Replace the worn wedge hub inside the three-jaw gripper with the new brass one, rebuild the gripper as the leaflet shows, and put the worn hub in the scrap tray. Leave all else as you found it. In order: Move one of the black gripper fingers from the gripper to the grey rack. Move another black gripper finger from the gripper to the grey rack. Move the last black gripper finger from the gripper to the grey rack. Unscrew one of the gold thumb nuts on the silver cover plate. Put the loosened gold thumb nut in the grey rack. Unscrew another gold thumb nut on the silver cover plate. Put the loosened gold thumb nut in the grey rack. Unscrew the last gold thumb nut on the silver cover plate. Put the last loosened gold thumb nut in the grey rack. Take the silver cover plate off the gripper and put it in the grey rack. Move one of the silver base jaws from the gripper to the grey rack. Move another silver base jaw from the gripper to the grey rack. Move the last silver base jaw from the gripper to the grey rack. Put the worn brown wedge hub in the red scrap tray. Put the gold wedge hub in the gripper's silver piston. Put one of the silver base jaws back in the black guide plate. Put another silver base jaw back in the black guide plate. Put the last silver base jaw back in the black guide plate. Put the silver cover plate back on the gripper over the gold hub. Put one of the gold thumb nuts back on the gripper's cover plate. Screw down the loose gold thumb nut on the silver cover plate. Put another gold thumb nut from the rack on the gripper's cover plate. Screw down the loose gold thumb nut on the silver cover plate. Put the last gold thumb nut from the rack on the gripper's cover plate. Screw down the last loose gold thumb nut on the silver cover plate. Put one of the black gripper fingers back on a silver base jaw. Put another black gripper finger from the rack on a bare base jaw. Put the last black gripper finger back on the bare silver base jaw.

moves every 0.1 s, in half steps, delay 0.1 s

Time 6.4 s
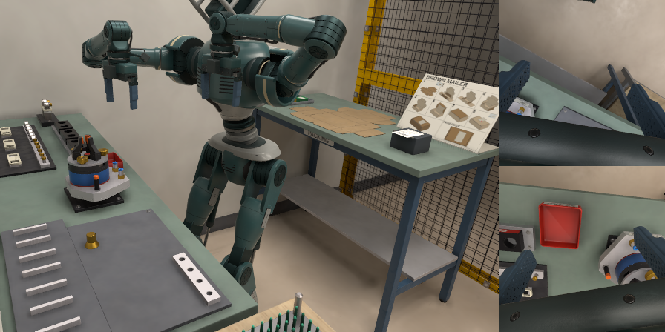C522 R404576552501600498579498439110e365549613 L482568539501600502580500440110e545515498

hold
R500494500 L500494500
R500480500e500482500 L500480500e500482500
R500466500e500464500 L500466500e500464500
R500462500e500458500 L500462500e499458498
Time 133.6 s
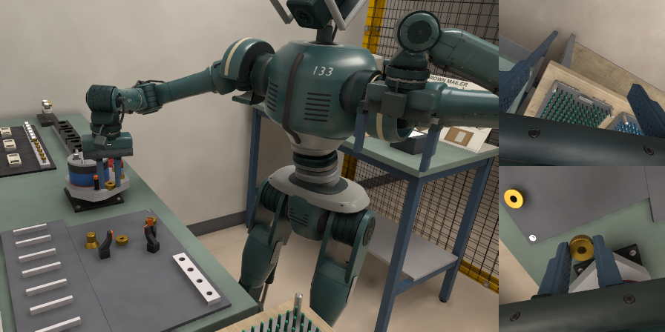C522 R420608470498600500405498469026e426570544 L566560414501600502578500437110e635531402

R551552444498578501500
R540560459498562501500
R526562472500544500500
R512550488500524500500
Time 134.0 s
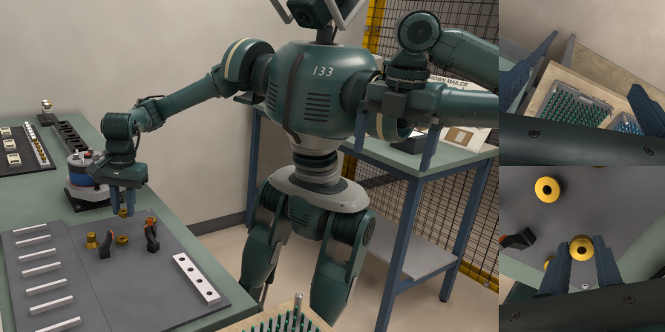C522 R431620460498600501402498522026e430580533 L566560414501600502578500437110e635531402

R503532496
R500516500
hold
hold
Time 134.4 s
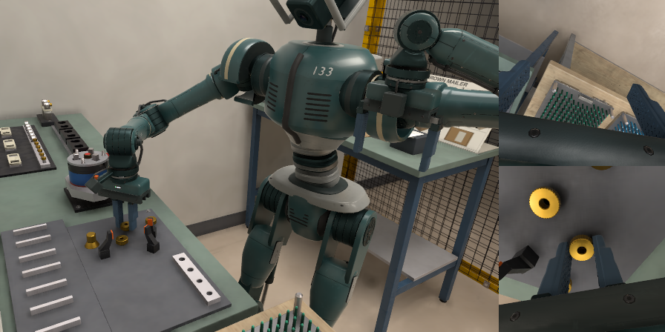C522 R432627459498600501404498528026e432583531 L566560414501600502578500437110e635531402

hold
R498500501500500500519
hold
hold
hold
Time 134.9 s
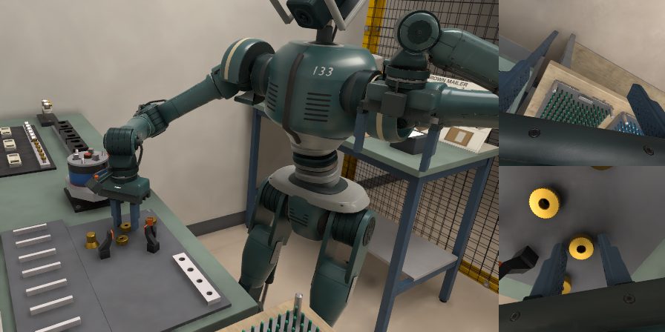C522 R432627459498600501404498528041e432583531 L566560414501600502578500437110e635531402

R500498500
R500486500
R500474500
R500482500
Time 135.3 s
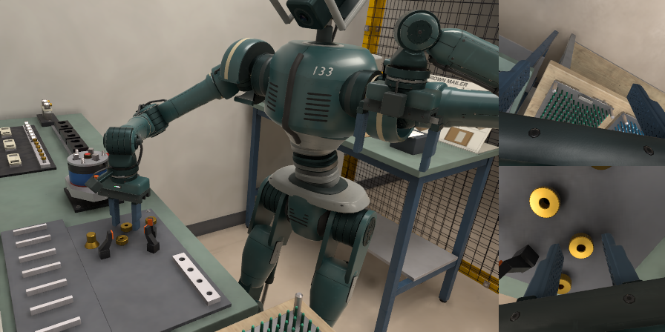C522 R432625459498600501404498528045e432583531 L566560414501600502578500437110e635531402

R500494500
hold
hold
R500480500500498500540
R498456505500496500540e487476502
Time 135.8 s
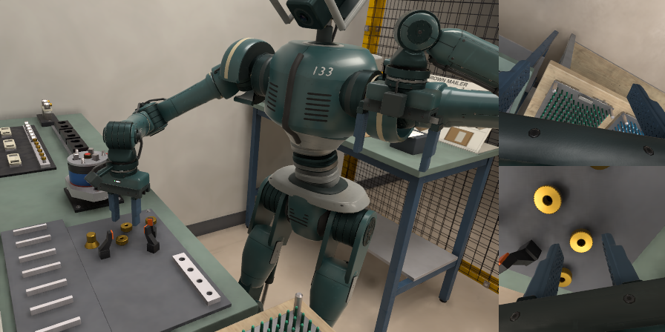C522 R432623459498600501404498528045e431582531 L566560414501600502578500437110e635531402

R483442524500486500540e477456522
R464438546500474500540
R448440563499466498540
R440448573499460498535
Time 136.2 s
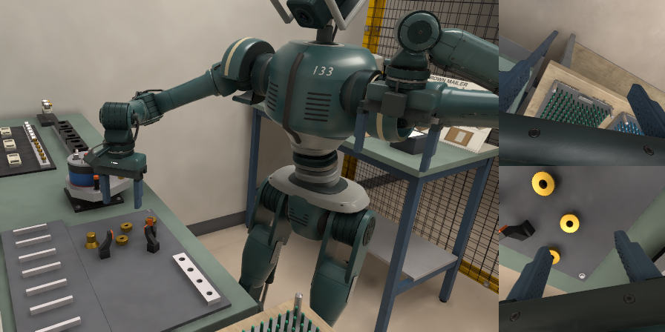C522 R428612464498600501402498517075e427574536 L566560414501600502578500437110e635531402

R435454578500458500500
R434456579502456499500
R432458580502456499500
R432462580500456500500
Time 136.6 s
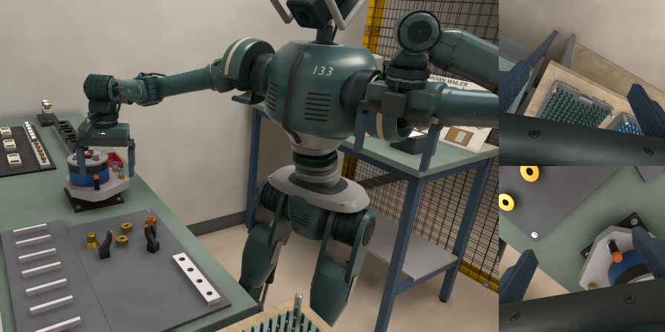C522 R413601480498600500401498486110e426564552 L566560414501600502578500437110e635531402

R435468578500458500500
R440476573500460500500
R453496558500466500500
R466518541501474502500
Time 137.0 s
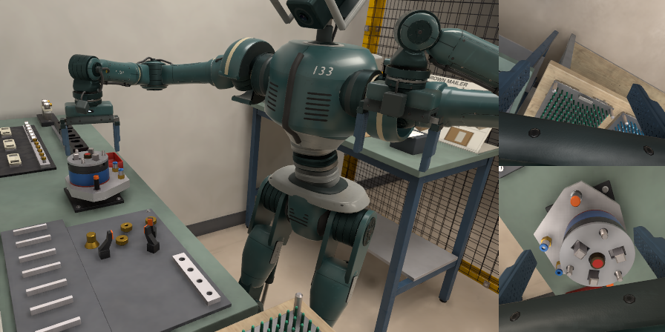C522 R399593497499600499411498455110e428555565 L566560414501600502578500437110e635531402

R482528522
R493528508
R498516501500500500500
hold
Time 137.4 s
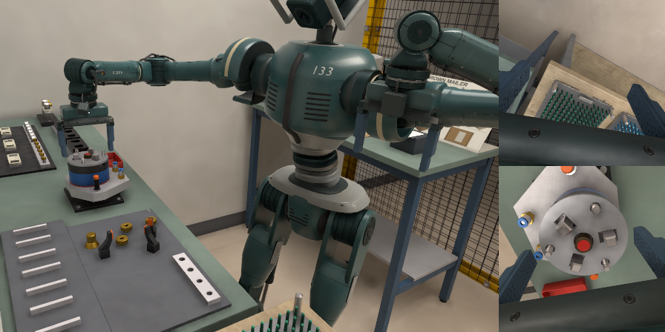C522 R394598502498600499417498445110e429553569 L566560414501600502578500437110e635531402

hold
R500508500
R498516501
R496516502
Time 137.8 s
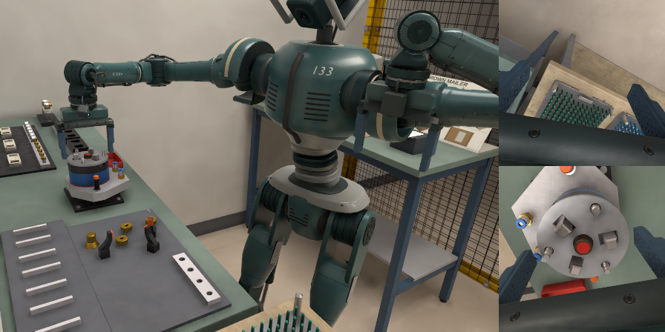C522 R394599502498600499417498445110e429554569 L566560414501600502578500437110e635531402

R497512499
hold
hold
hold
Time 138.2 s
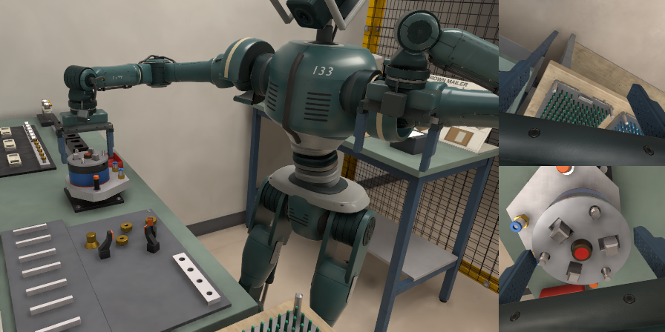C522 R393602502498600499417498445110e429554568 L566560414501600502578500437110e635531402

R500500500500500500460
R500500500500500500460
R500500500500500500460
R500500500500500500490
R500500500500500500490
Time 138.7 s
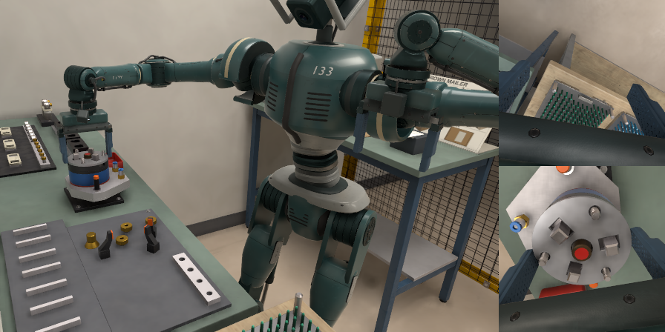C522 R393602502498600499417498445103e429554569 L566560414501600502578500437110e635531402

R500500500500500500490
R500492500
R498476501
R499456498
R505440496
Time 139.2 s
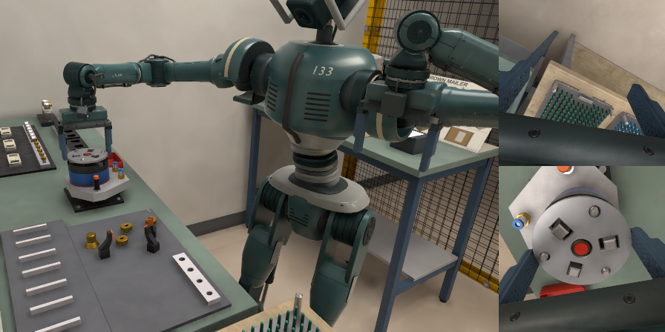C522 R393599502498600499417498445103e429554568 L566560414501600502578500437110e635531402

R516446477
R530466452
R543492428
R550512416
